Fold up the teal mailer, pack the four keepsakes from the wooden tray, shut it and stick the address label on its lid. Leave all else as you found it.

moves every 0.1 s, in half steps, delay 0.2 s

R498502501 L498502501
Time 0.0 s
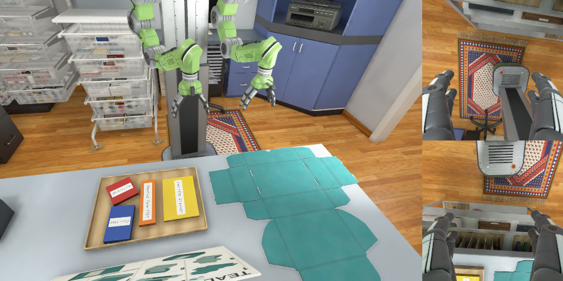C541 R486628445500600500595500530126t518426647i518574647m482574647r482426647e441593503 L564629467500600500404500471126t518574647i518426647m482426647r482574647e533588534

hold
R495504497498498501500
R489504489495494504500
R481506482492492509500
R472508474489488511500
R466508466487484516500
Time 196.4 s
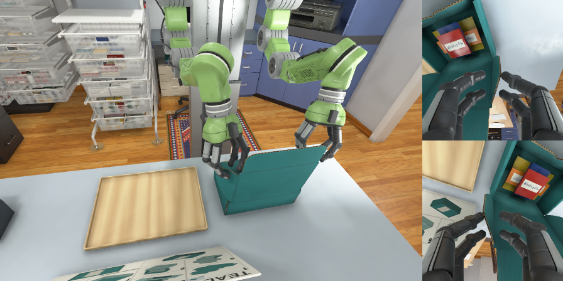C541 R518600338524594476578496562024t518479646i518519646m482520646r482480646e483567424 L579600354490594467598504482025t518521646i518480647m482480647r482520646e575573444

R473492478501434494500 L535492493499566506500e541470452
R473504475502434493500 L535502490499568506500
R472514471502434493500 L537512489498568507500
R471528469501438489500 L537526486496562511500
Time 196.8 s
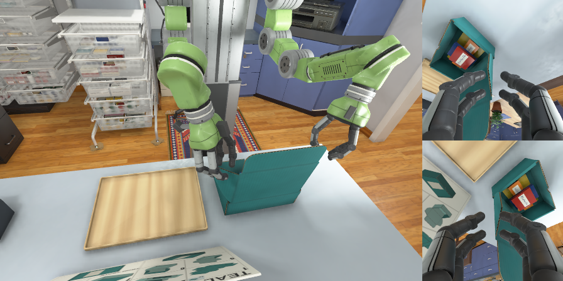C541 R513596334536593492540492592023t518480646i518519646m482520646r482480646e479561413 L586596353472593476578508438024t518520647i518480647m482480647r482520646e583568437

R471540469502442486500 L537538486493556513500
R476548473500450484500 L531546488492548516500
R484548480500460484500 L524548491493540513500
R499544498500478490500 L504544499496524508500
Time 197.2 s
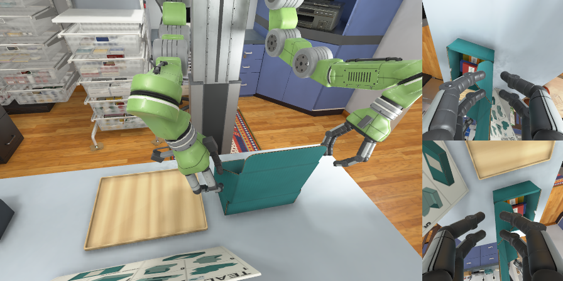C541 R507601328543590512495489599023t518480646i518519646m482520646r482480646e476554398 L593601350457590490542511410024t518520647i518480647m482480647r482520646e592563426

R513536513t500498500i500503500m500502500r500498500 L484536505t500502500i500498500m500498500r500502501
R526522523 L469522506
R530508525i500502500 L464508503m500498500r500502500
R530500522 L464500500
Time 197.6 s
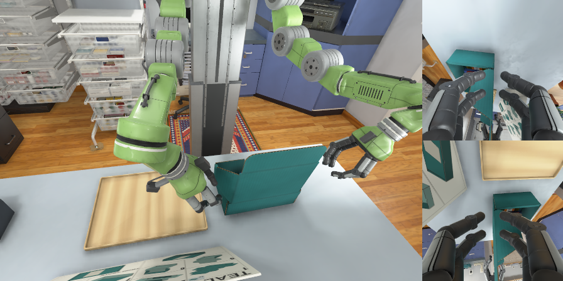C541 R507610326546586522475489596024t518480646i518520646m482520646r482479646e475553391 L595610348449586497523511403025t518521647i518480647m482480647r482520646e596563422

R530500519 L462502500
R532500518 L462500497
R532502518 L462500497
R532502518 L462500497
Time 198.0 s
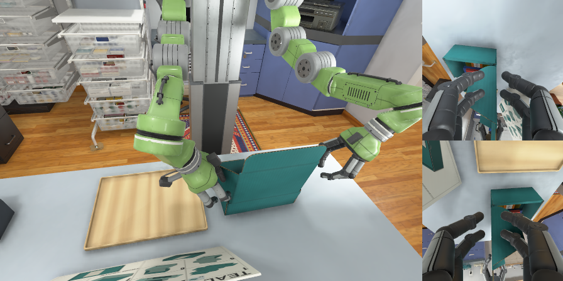C541 R513611330546586521476490596028t518478646i518522646m482521646r482478646e478556394 L587611349450586497524510403028t518522647i518478647m482478647r482522646e592566423

R535502518t500500501m500501501 L462500497
R537502514m500502501 L464500493
R536500507 L470500491
R526500497 L481502489m500499501
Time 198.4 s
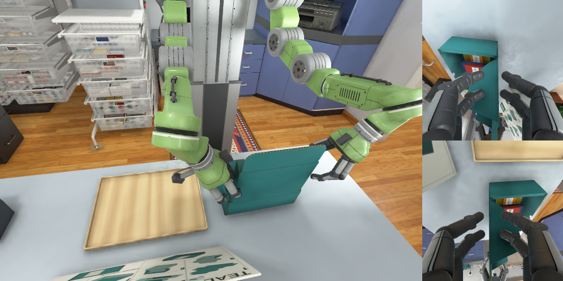C541 R518611332546586521476490596028t518478646i518522646m482520646r482478646e481558397 L581611347450586497524510403028t518522647i518478647m482478646r482522646e588567423

R514502492t500503500i500497500r500502500 L493504488t500496499i500504499m500499500
R505502493t500506500i500495500r500505500 Lt500494500i500506500
Rt500506500 L499502498m500501500
Rt500506500i500495500r500505500 Lt500495500i500505500m500501500
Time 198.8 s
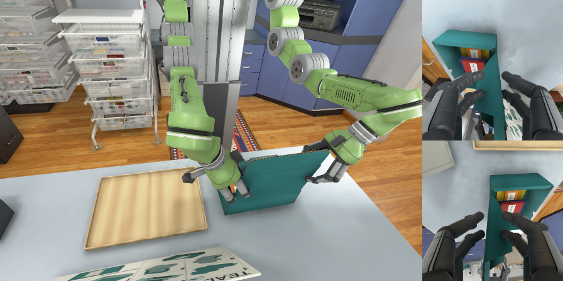C541 R525611332546586521475489596027t518479647i518521646m482523647r482478646e483558396 L576611345449586497524510403027t518522647i518479647m482477647r482522646e587566421

Rt500506500i500495500r500505500 Lt500495500i500506500m500501500
Rt500506500i500495500r500505500 Lt500495500i500506500m500501500
Rt500506500i500495500r500499500 Lt500495500i500505500m500501500
Rt500506500i500495500r500499500 Lt500495500i500506500
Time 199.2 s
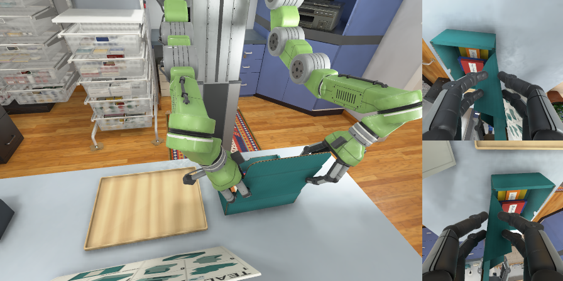C541 R525611332546586521475490596013t518487647i518516647m482524647r482483647e483557396 L576611344449586497524510403013t518514647i518485647m482476647r482522646e587566421

Rt500506499i500495500 Lt500495500i500506500m500501500
Rt500504500i500495500 Lt500495500i500506500
Rt500502500i500495500 Lt500498499i500503498m500505499r500496499
Rt500502499i500497499m500496499r500504499 Lt500496497i500508495m500510497r500491497
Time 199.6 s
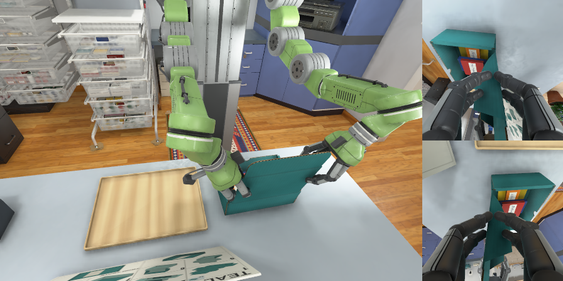C541 R525611332546586521476490596000t518494647i518510647m482524647r482482647e483557396 L576611344450586497524510403000t518508647i518492647m482476647r482522646e587566421

Rt500507496i500490495m500488497r500512496 Lt500496497m500510497
Rt500513493i500482490m500479493r500520492 Lt500493497i500510495m500512496r500489497
Rt500516490i500477486m500474489r500525488 Lt500492497i500511496m500511497r500489497
Rt500516491i500477487r500521489 Lt500491497i500512495m500511497r500490497
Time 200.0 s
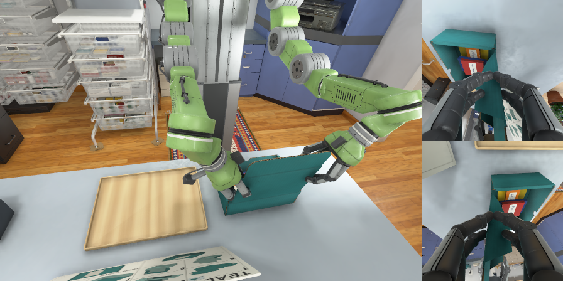C541 R525611332546586521476490596000t518495647i518508647m482524647r482483647e483557396 L576611344450586497524510403000t518507646i518494646m482479646r482520646e587566421

Rt500516491i500476487m500483493r500518491 Lt500491496i500513494m500511497r500491497
Rm500486494 Lt500490495i500515492m500511496r500490496
Rr500515493 Lt500489495i500517492m500512496r500489496
Lt500488494i500518491m500512495r500488495
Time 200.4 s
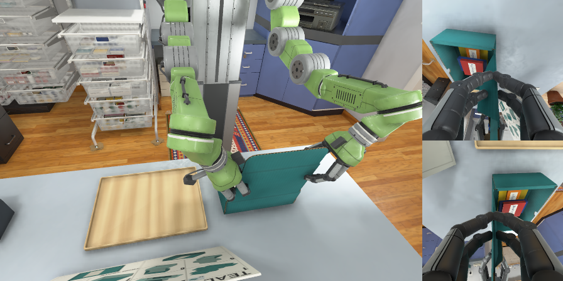C541 R525611332546586521476490596000t518497646i518507646m482511643r482494643e483557396 L576611344450586497524510403000t518506646i518495646m482485645r482514644e587566421

Rr500515492 Lt500487494i500519490m500513495r500488495
Lt500486493i500520489m500513494r500487495
Lt500485492i500522488m500513494r500487494
Lt500484492i500523488m500513494r500486494
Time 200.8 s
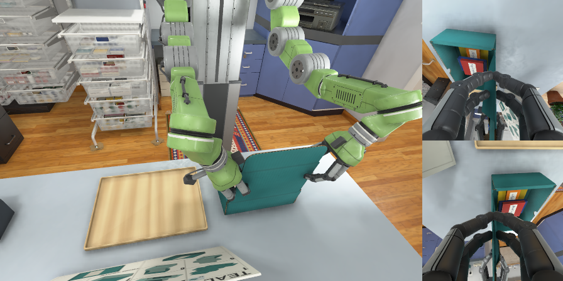C541 R525611332546586521476490596000t518497646i518507646m482511644r482494643e483557396 L576611344450586497524510403000t518505646i518495646m482489644r482511644e587566421

Lt500483491i500524486m500514493r500486493
Li500525486
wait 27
R498500504t500514493i500479489m500487495r500513494 Lt500485493i500522488m500512495r500488495
R499500506t500505497i500489494m500492498r500506498 L501500507t500494496i500511494m500506498r500494498
R499500506500498500500t500490500i500505499m500503502r500492502 Lt500508500i500493500m500494503r500506503
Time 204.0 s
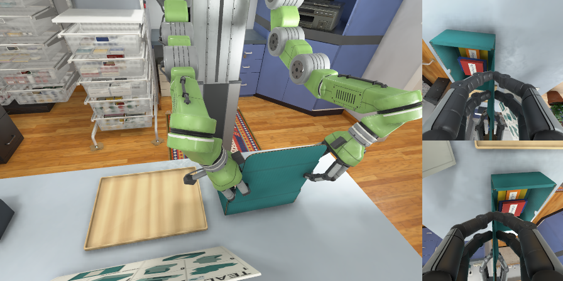C541 R525611332546586521476490596000t518497646i518507646m482511644r482494643e483557396 L576611344450586497524510403000t518505646i518495646m482492643r482509643e587566421

R498500507t500492501i500505501m500500503r500494503 L501500512t500506500m500497503r500503503
R483498508t500488501i500510501m500506502r500489502 L511500517500498500500t500510501i500488501m500491503r500509503
R466498509t500495501i500506502m500503502r500493502 L523500523t500505501i500493501m500495502r500504502
R448498505t500492500i500509500m500508500r500492500 L538500526t500508500i500491500m500490500r500508500
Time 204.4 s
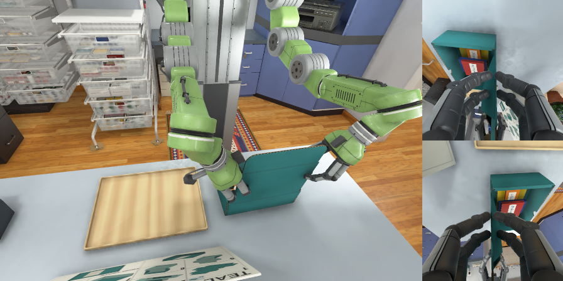C541 R525611332546586521475490596003t518490646i518509645m482514646r482489645e484557396 L576611345450586497524510403003t518510646i518492646m482487646r482513646e587567422

R439498497t500498500i500503500m500503500r500498500e472500494 L549498527t500502500i500497500m500496500r500502500
R437498491t500493500i500507500m500506499r500495500 L558500525t500507500i500493500m500494499r500507499
R442496487498500501500t500490500i500511500m500509499r500490500 L557498521499502498500t500503500i500497500m500499500r500501499
R459484489488502507500t500485500i500516500m500514499r500485500 L543490519503502490500t500508500i500492500m500495500r500505499
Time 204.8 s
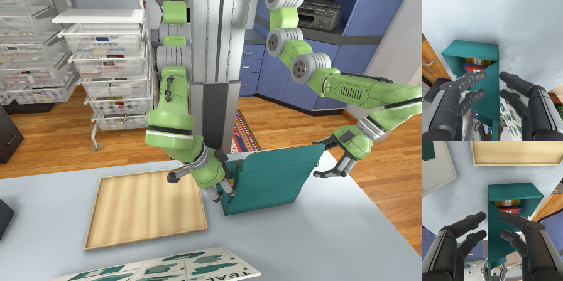C541 R514610332546586521475490596020t518482647i518518646m482521647r482481647e479558397 L585610350450586496525510404020t518518647i518482646m482479647r482521647e590567425

R482468494476504514500t500488500m500511500 L523480520504502479500t500502500i500497500m500499500r500500499
R506450498459506522500 L494466525509504463500t500507500i500492500m500494500r500506500
R524436499450508527500t500501500i500501500m500500501r500499500 L469454529513506449500t500502500i500497500m500497500r500502500
R535430503445508528500t500502500i500498500m500498500r500501500 L458448531514506440500t500507500i500492500m500492500r500507500
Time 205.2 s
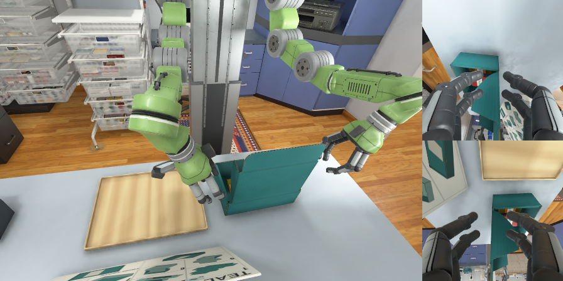C541 R507607329542590513477497597048t518468647i518532647m482532646r482468647e476560399 L593609353456590497525509404033t518525647i518476646m482476647r482525646e592566426

R538430503444508526500i500498500m500498500r500502500 L459452525514504443500t500511500i500489500m500489500r500511500
R537432502443508527500 L473470514510504464500t500516500i500485500m500484500r500516500
R536436500446506525500e525522526 L488490504506502485500t500514500i500486500m500486500r500515500e483454501
R524460499467504516500e526522523
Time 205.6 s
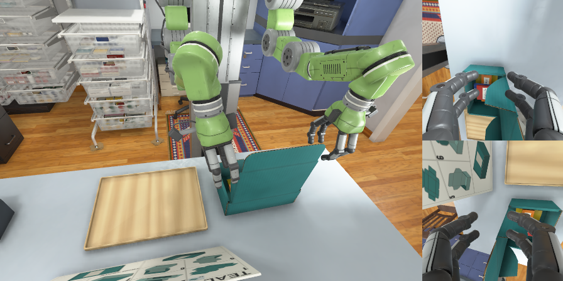C541 R514591328522593471480534592049t518468647i518532647m482532647r482468647e483568412 L587598359495600507525508403053t518535647i518466647m482466647r482534646e580560428

R513486500487502506500 Li500495500
hold
Lm500499500
R495502504500500500500
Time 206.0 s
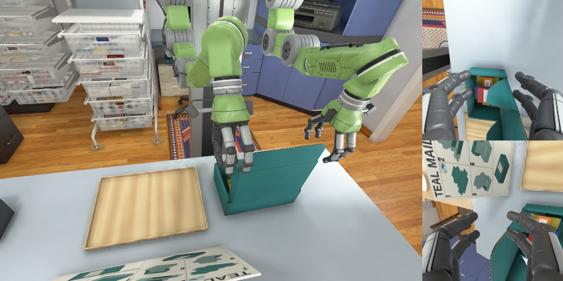C541 R518584327512587452478549584048t518468647i518532647m482532647r482468647e488573418 L587598359498600509524509403075t518546647i518455647m482455647r482546646e577555428

hold
L499500506
L499500506
L499502506
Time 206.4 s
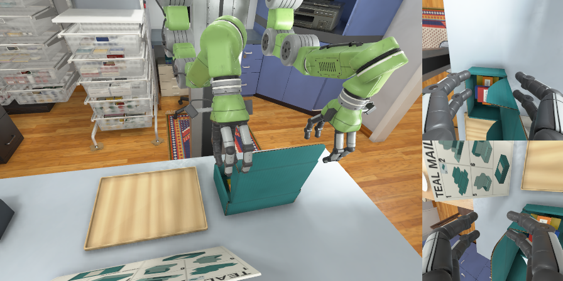C541 R517584327512587452478550584048t518468647i518532647m482532647r482468647e488573418 L586598359498600509524509403076t518546647i518454647m482454647r482546646e577554429

hold
hold
hold
R528498516t500502500i500498500m500497500r500503500
R559496530500502500500t500507498i500491498m500491498r500509498
